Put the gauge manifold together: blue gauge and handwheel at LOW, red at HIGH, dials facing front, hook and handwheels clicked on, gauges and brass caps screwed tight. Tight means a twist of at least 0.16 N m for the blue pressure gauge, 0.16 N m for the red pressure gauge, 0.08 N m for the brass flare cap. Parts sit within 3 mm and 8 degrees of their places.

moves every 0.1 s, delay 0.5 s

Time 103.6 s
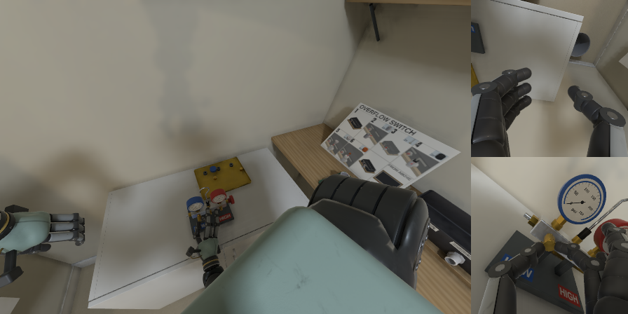C545 R464667318464500593573437528011t500485644i523578645m500514646r477577645e556630236 L389609283491598517412500452052t500536645i523466647m500466647r477466647e371523205 E460546

R500497507504500490500m500501500e501504509
R501497506515500464500e501507516
R501498503520500450500t500500499e502507519
R502499500521501446500t500499500i500503499m500501500r500503499
R502499499521501445500t500498500m500503500
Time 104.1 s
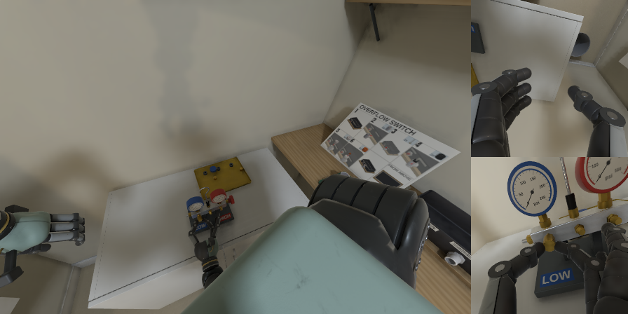C545 R464667318464500593589529534012t500485644i523578645m500514646r477577645e555630236 L389609283491598517412500452052t500536645i523466647m500466647r477466647e371523205 E460546

R501499499521500446500t500498500m500504500
R501499499521500446500m500502500e501506520
R501499500521500445500
R501499500521500445500i500501499r500502499e499502508
R501499500521500445500t500498501i500513492m500501501r500514492e499500502
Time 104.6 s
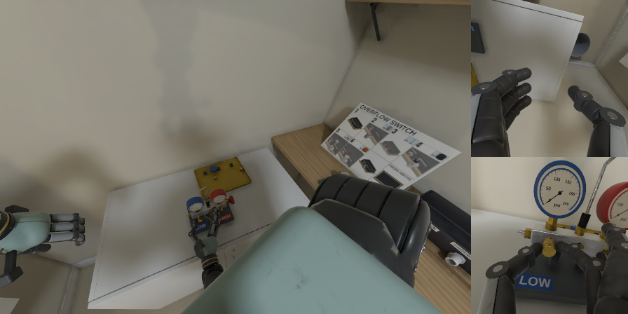C545 R464667319464500593586462533017t500481644i523579645m500516646r477578645e556633243 L389609283491598517412500452052t500536645i523466647m500466647r477466647e371523204 E460546

R500500499521500447500t500502501i500521485m500497501r500522485e499500500
R500500499522500445500t500503501m500496501e499500499
R501499500515500460500t500504500i500512491m500494500r500512491
R501499500506500483500t500505500
R501499500t500503499i500501500m500494498r500501500
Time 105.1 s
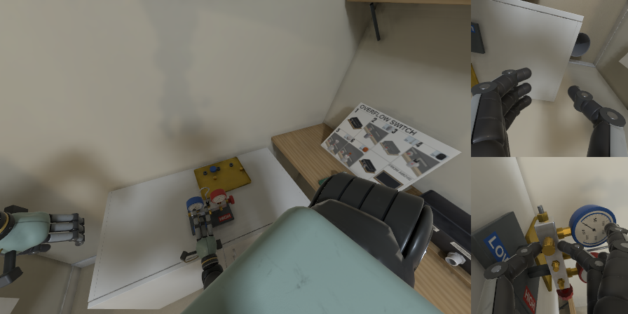C545 R464666319464500593516402506022t500479644i523581644m500519646r477580644e557635251 L389609283491598517412500452052t500536645i523466647m500466647r477466647e371523204 E460546

R501499500500500500500t500509497i500495504m500486494r500495504
Rt500514494i500494506m500478489r500494505
Ri500491507m500480491r500491507
R501500500495500515500i500493505r500494504
R502499499486500537500i500493505r500496503
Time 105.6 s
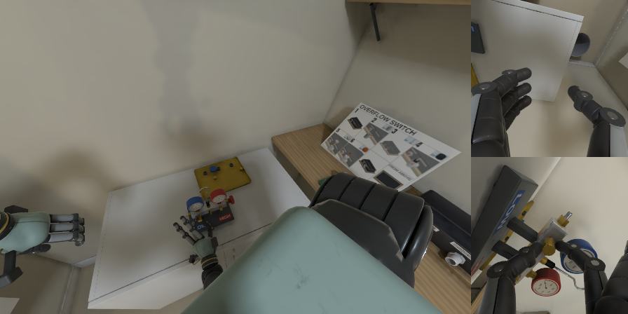C545 R463666319464500593435428475016t500481645i523603629m500515647r477603629e556636252 L389609283491598517412500452052t500536645i523466647m500466647r477466647e371523204 E460546

R502499499480500551500t500514494i500493504m500480491
R501499499479500555500i500493504m500479491r500501499
R502499499479500555500i500494504
R502499499479500555500i500493504
R501500499479500555500
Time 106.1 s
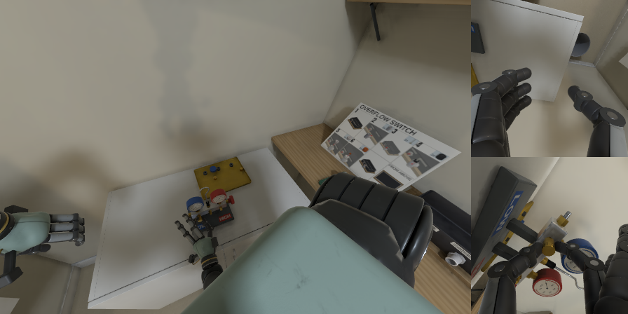C545 R463666319464500593442422478013t500483645i523594636m500513646r477590639e556635251 L389609283491598517412500452052t500536645i523466647m500466647r477466647e371523204 E460546

R501500499479500555500i500498501m500481491r500503498e497494485
R502500499479499554500t500513495i500499500e499497492
R502500499480499553500e500498496
R501499499479500553500i500498501m500482492e500500499
R501499499479500553500t500512495i500497501e500501502
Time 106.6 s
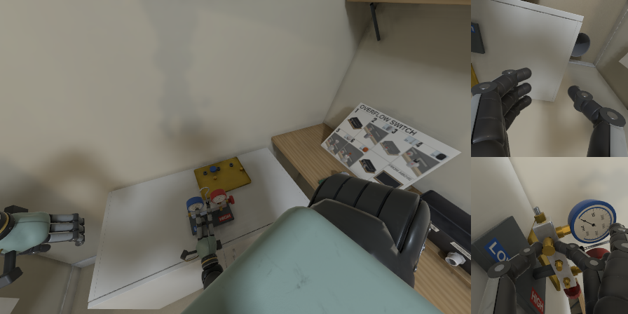C545 R464666319465500594537408514012t500483645i523585642m500513646r477586642e556632241 L389609283491598517412500452052t500536645i523466647m500466647r477466647e371523204 E460546

R501499499484500543500t500507498i500498501m500490496r500502499e500501502
R501499499493500520500t500501500i500501500m500499500r500501500
R501499500502500494500t500499500i500502499m500501500
R502499500512500468500
R502499500519500452500t500499499m500500499r500499500
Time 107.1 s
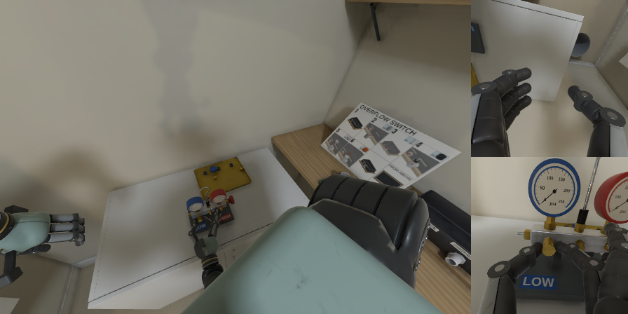C545 R464667320464500593593492536013t500483644i523581644m500513646r477585642e555631236 L389609283491598517412500452052t500536645i523466647m500466647r477466647e371523204 E460546

R501499500521500446500t500499499m500500499r500500501e502507520
R501499501521500446500t500496500i500503498m500504500
R501500500521500445500t500496500m500505500
R501499499522500445500i500503499m500503500r500501499
R501499499521500446500t500499500i500510495m500502500r500507495e499505518
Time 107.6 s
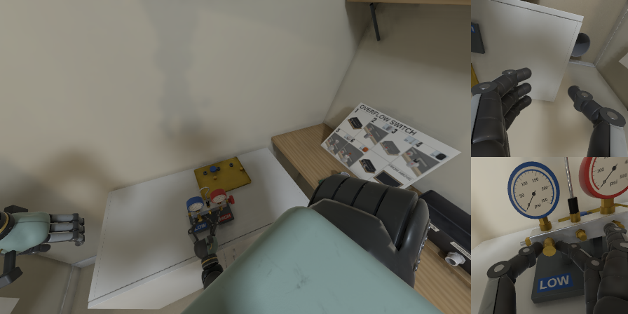C545 R464666320464500593593510535017t500481645i523580644m500516647r477586642e556631239 L389609283491598517412500452052t500536645i523466647m500466647r477466647e371523204 E460546

R501500500521501446500i500514491r500513491e499503511
R501499501521500445500i500512491
R501499500521500446500t500502500i500512490m500497500r500515488e499500501
R501499500521500446500t500504500m500495500
R501500499517500456500e499500499
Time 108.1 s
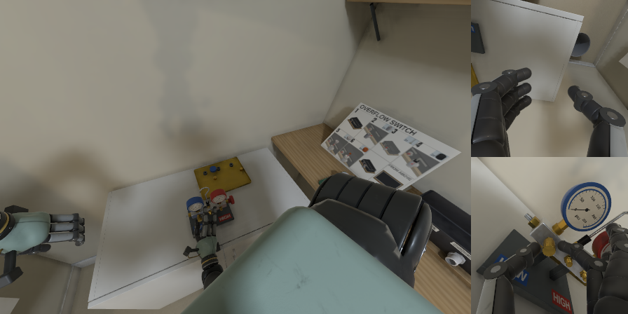C545 R463666319464500593549415519024t500478645i523583642m500520647r477585643e557635248 L389609283491598517412500452052t500536645i523466647m500466647r477466647e371523204 E460546

R501499500509500477500t500504500m500495500
Rt500504500
Rt500501501m500499500
Rt500507497i500499502m500488495r500502498
R501500500496500511500t500514494i500496503m500477489r500499501
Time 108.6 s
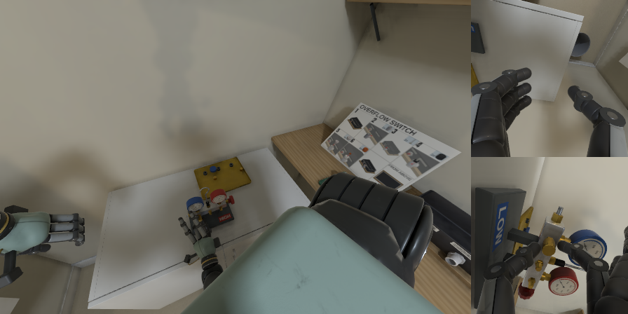C545 R463667319464500593451415481022t500479645i523600631m500518647r477598633e556636252 L389609283491598517412500452052t500536645i523466647m500466647r477466647e371523204 E460546

R501500500488500532500t500518492i500494505m500473486r500496504
R501500499481500549500t500516493i500494505m500476488r500494505
R501500499479500555500i500494505m500475488r500493505
R501500499479500555500i500494505m500476488r500494505
R502500499479499555500i500493505
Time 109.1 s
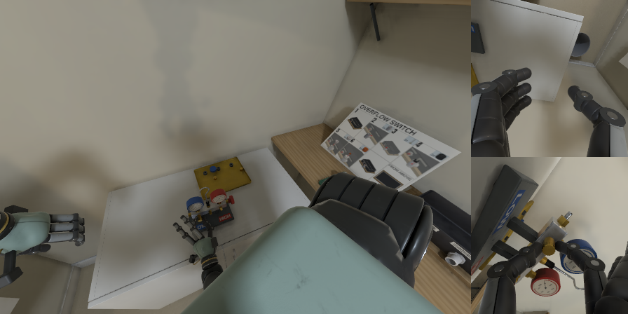C545 R463666319464500593437426476014t500482645i523602629m500514646r477599632e556636251 L389609283491598517412500452052t500536645i523466647m500466647r477466647e371523204 E460546

R502500499479499554500i500493504r500496502
R501500499478500554500i500493504m500476489r500498501e498494484
R501499499478500555500i500493504e498497492
R501499499479500554500i500493504e499498496
R501500499480500552500t500515494i500493504e499499499
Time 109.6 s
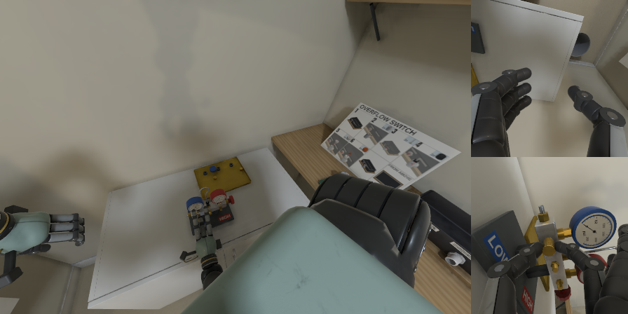C545 R463666320465500594524403509012t500483644i523593637m500513646r477591638e555633243 L389609283491598517412500452052t500536645i523466647m500466647r477466647e371523204 E460546

R501500499480500553500e500501501
R501499499483500547500t500510496i500498501m500485493r500503498e500501500
R501499499491500526500t500502499i500502499m500496499r500501500
R502499499500500500500t500499500i500503498m500501500
R502499500510500472500
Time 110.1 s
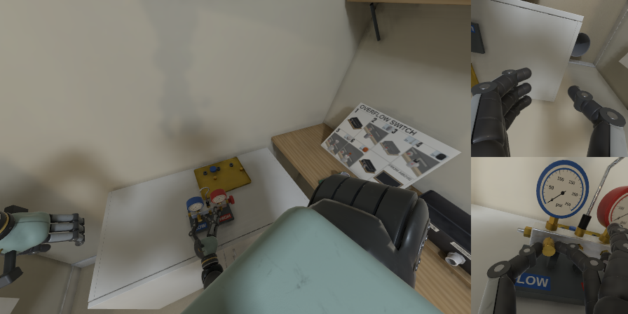C545 R464667320465500593591478535012t500483644i523583643m500513646r477584643e555631236 L389609283491598517412500452052t500536645i523466647m500466647r477466647e371523204 E460546

R501499500518500453500t500499500i500502499
R501499500521500446500t500499500m500500499r500499501
R501499500521500445500t500496500i500504498m500504500r500503498e503507522
R501499500521500445500m500504500
R501499500521500446500i500504498m500504500r500504498
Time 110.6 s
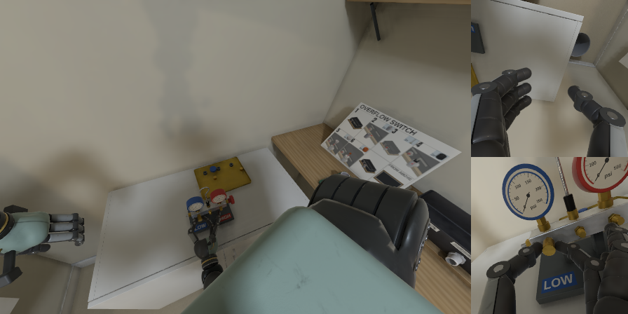C545 R464667320465500593591524534016t500481644i523582643m500515647r477584643e555631236 L389608283491598517412500452052t500536645i523466647m500466647r477466647e371523204 E460546

R501499500521500446500t500499500i500510494r500510493
R501500500521500446500i500512491r500514490
R501500500521500447500i500511492r500511492e499502507
R501499500521500446500t500501500i500510492m500498500r500510491e499500501
R501499500521500445500t500504500m500495500e499500500
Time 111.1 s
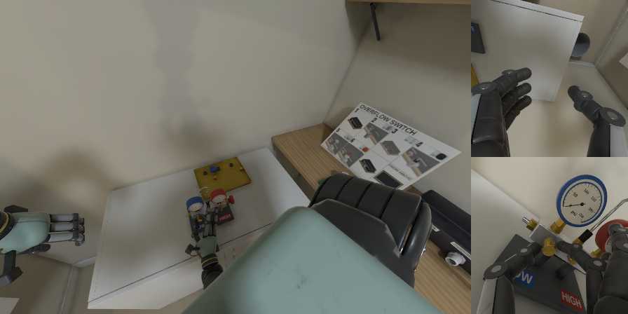C545 R464666320464500593561424523023t500478645i523586641m500519647r477585643e556634246 L389608283491598517412500452052t500536645i523466647m500466647r477466647e371523204 E460546

R501499499518500452500e499500500
R501500499511500473500t500504500m500495500
R501500500504500492500t500504500m500496500
Rt500501500m500497499
R501499500t500510496i500498502m500483492r500502498
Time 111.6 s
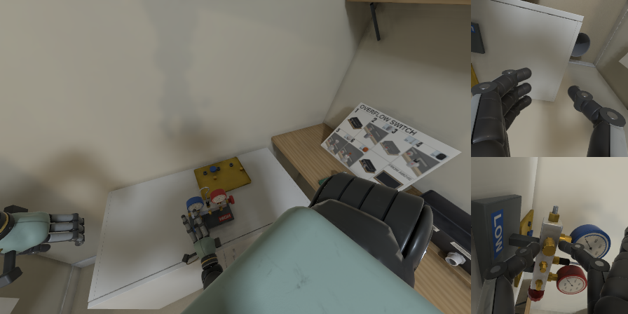C545 R463666320464500593464408486024t500478645i523601631m500520646r477599633e556636251 L389609283491598517412500452052t500536645i523466647m500466647r477466647e371523204 E460546

R501499500497500507500t500517492i500494505m500472485r500499501
R501499500489500528500t500519491i500492506m500472485r500496503
R502499500482500547500t500519491i500493506m500472485r500495504
R502499499479500554500t500520491i500494505m500472485r500495504
R502499499478500556500i500493505m500471485r500494504
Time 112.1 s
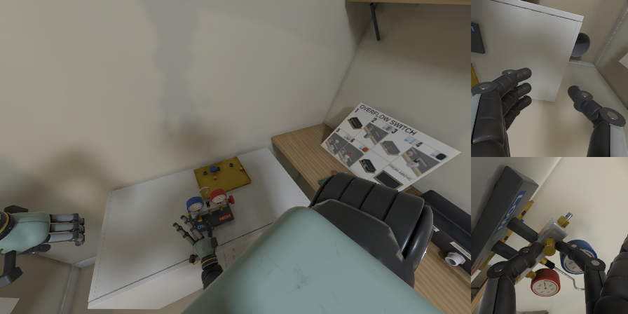C545 R463667319464500593435428475016t500482645i523603629m500515647r477598633e556636251 L389609283491598517412500452052t500536645i523466647m500466647r477466647e371523204 E460546

R502499499478500556500i500494504r500496503
R502500499479500555500
R502500499479500556500i500496502m500472485r500497502
R502500499479499554500t500519491i500495503r500499500e499496491
R502500499479499554500e501499499
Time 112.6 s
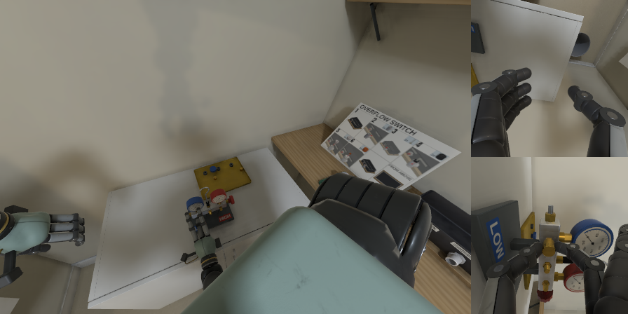C545 R463666320465500594498400499012t500483644i523594637m500513645r477592638e556634246 L389609283491598517412500452052t500536645i523466647m500466647r477466647e371523204 E460546

R501500499480500552500t500518492i500495503m500473486r500499500e500501501
R501500499480500551500r500496502e499501501
R501500499481500549500t500514494i500499501m500479490e500500499
R501500499489500530500t500505498i500501499m500492497r500499500
R501500499498500506500t500499500i500502499m500500501r500503499
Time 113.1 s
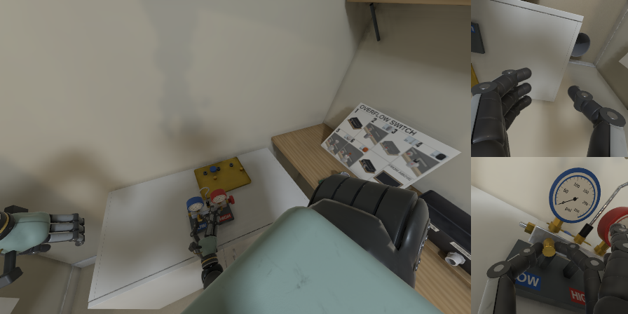C545 R464667320464500593583455532012t500483644i523586642m500513646r477587641e555631236 L389609283491598517412500452052t500536645i523466647m500466647r477466647e371523204 E460546

R501499499508500478500m500501500
R502499500517500456500t500499500r500502499
R501499500521499446500t500499500m500500499
R501499500521500445500t500497500m500501499e503507521
R501499500521500447500
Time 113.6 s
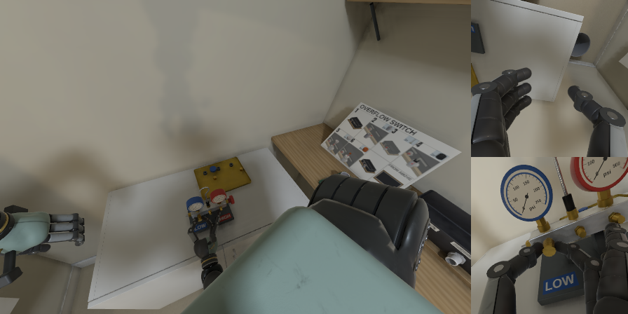C545 R463667320465500594588532534013t500483644i523583644m500514646r477584642e554631236 L389608283491598517412500452052t500536645i523466647m500466647r477466647e371523204 E460546

R501499500521500446500
R501499500521500445500i500507496m500503500r500506496
R501499500521500446500t500501500i500508495r500507495
R501499500521500446500t500500501i500509494r500510493
R501499500522500445500i500513489m500500501r500511491e498502507
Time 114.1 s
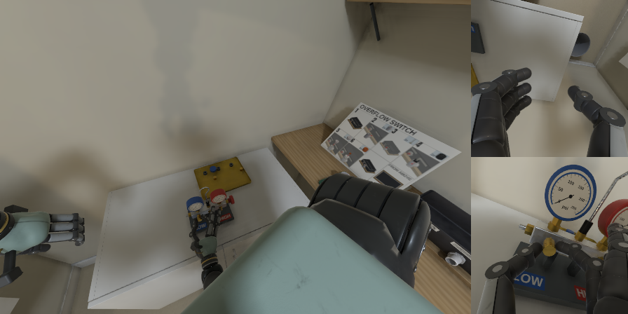C545 R463666320464500593583454532018t500481644i523585643m500516646r477587641e556633243 L389608283491598517412500452052t500536645i523466647m500466647r477466647e371523204 E460546

R501500500521500446500t500503501m500497501r500509493e498499498
R501500499520500449500t500504500
R501499499512500469500t500505500m500495500
R501499500504500489500t500503499m500496499
Rt500509497i500503497m500487495r500498502
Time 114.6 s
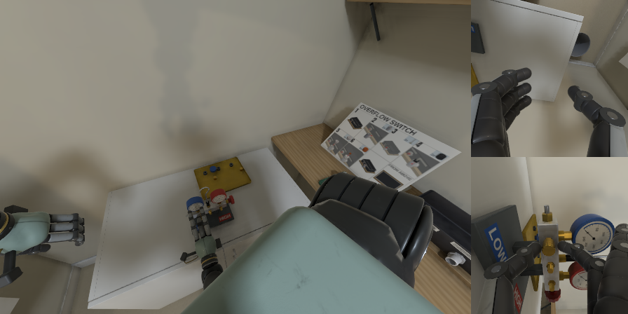C545 R463666320464500593488401495022t500479644i523593637m500519646r477596635e556636252 L389609283491598517412500452052t500536645i523466647m500466647r477466647e371523204 E460546

R501499500t500515493i500499500m500478489r500494505
R501499500499500504500t500517492i500496503m500476488r500492506e499499494
R501499500491500523500t500517493i500496503m500477489r500493506e499496480
R501499499483500544500t500517493i500497502m500476489r500494505
R502499499480500553500t500518492i500498501m500475487r500493505
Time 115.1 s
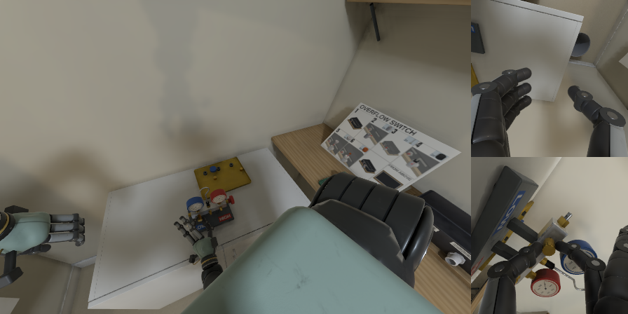C545 R463667319464500593435428475016t500482645i523598634m500515647r477603629e556636253 L389609283491598517412500452052t500536645i523466647m500466647r477466647e371523204 E460546

R502499499479500554500
R502499499478500556500
R502499499479500555500i500503498m500476488r500496503
R502499499479500554500r500495503e498495488
R502500499480500553500e499498495
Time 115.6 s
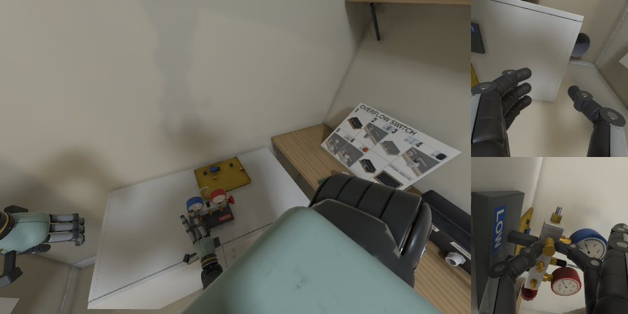C545 R463666320464500593473404490012t500483644i523589640m500513646r477594636e556634246 L389609283491598517412500452052t500536645i523466647m500466647r477466647e371523204 E460546

R501500499480500553500r500500499e500500500
R501500499480500553500r500499500e500500501
R502500499480500553500t500517493r500498501e501500501
R501500499480500552500t500516494m500478490r500496502e501501501
R501500499486500536500t500507497i500501499m500490496r500499501
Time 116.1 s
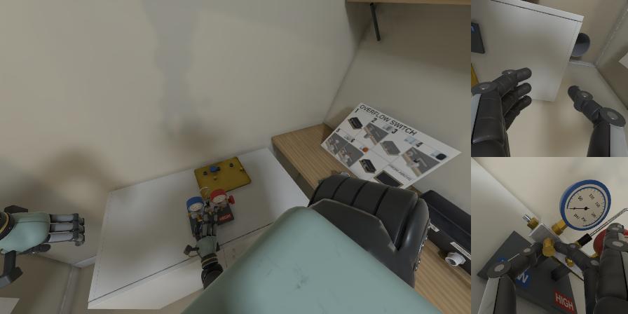C545 R464666320465500594568432526012t500483644i523585642m500513645r477586642e555631237 L389609283491598517412500452052t500536645i523466647m500466647r477466647e371523204 E460546

Rt500499500i500501500m500499500r500502499
R502499500506499485500m500500499
R502499500515499461500t500499500i500502499m500500499e504506517
R501499500520500449500t500499500m500500499
R501499500522500445500t500498500i500502499m500502500r500503498
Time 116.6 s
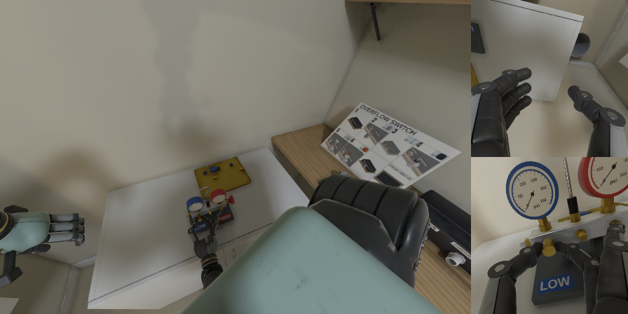C545 R463666320465500594590528534012t500484644i523586642m500514646r477582643e555631237 L389608283491598517412500452052t500536645i523466647m500466647r477466647e371523204 E460546

R501499500521500446500t500497499m500503500
R501499500521500446500m500503500e500506520
R501499499521500446500t500499500i500502499r500502499
R501499500521500445500i500507495r500508495
R500500500521500446500t500499501i500506496m500501501r500511492e497503508
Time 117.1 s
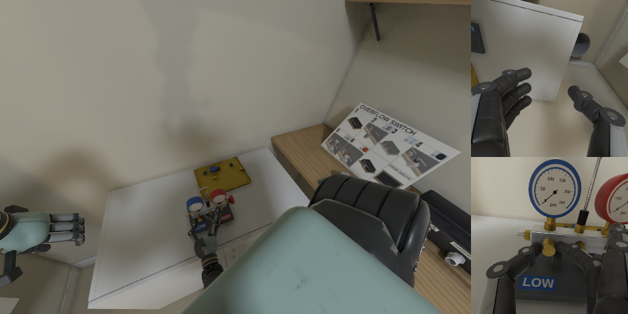C545 R463666320464500593589471534017t500481645i523586642m500516646r477585642e556633241 L389609283491598517412500452052t500536645i523466647m500466647r477466647e371523204 E460546

R500500500522500445500i500514488m500501501r500513490
R501499500522500446500t500503501m500498501e498501499
R501499500521500447500t500505500m500495500
R501499499514501463500e498500499
R501499500506500484500m500497500
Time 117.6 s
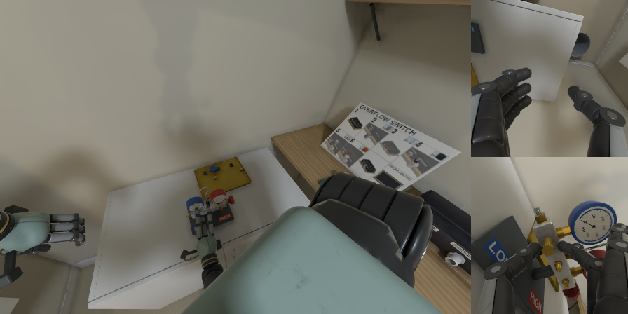C545 R463666320464500593515401506022t500479644i523589640m500519646r477591638e557635251 L389609283491598517412500452052t500536645i523466647m500466647r477466647e371523204 E460546

Rt500507497i500504497m500490496r500499501
R501500500500500500500t500514494i500501499m500480491r500496503
Rt500519491i500497502m500474486r500493506
R501499499500500501500t500518492i500493505m500475487
R501499499494500517500t500519492i500494505m500474487r500494505
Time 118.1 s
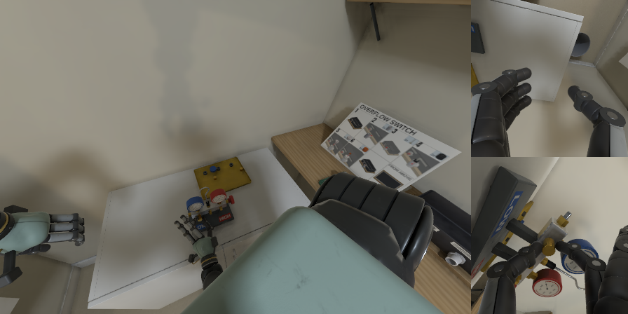C545 R463666320464500593436427476017t500481645i523598633m500516647r477602630e556636252 L389608283491598517412500452052t500536645i523466647m500466647r477466647e371523204 E460546

R501499498485500539500i500493505m500473486r500494505
R502499498479500552500i500493504r500494504
R502499499479500555500i500495504r500495503
R502499498479500555500i500494503m500474487r500496502
R502499498479500555500i500493504r500495503
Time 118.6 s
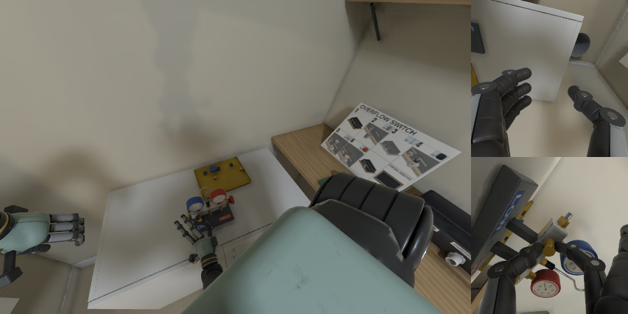C545 R463666320464500593438426476012t500483644i523595635m500513645r477597634e556636252 L389609283491598517412500452052t500536645i523466647m500466647r477466647e371523204 E460546

R502500499479500555500i500496502m500475487r500494504
R502500499479500555500t500518492i500496502m500475488r500494503e498494485
R502500499479499554500e500498495
R502500499479499554500t500517492i500497501m500476488r500499500e500499497
R502500498480500553500t500516493i500497501r500497501e499499498
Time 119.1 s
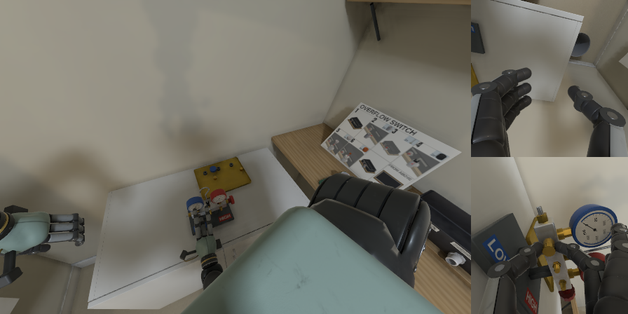C545 R463666320464500593519402507012t500483644i523588641m500513645r477589640e556633243 L389609283491598517412500452052t500536645i523466647m500466647r477466647e371523204 E460546

R502500498480500552500i500497501m500477489r500496502e499500501
R502500499484500540500t500508497i500499500m500488495r500498501
R502499498493500518500t500501500i500502499m500499500r500502499
R502499498503500492500t500499500m500501500e501503506
R502499499513500466500
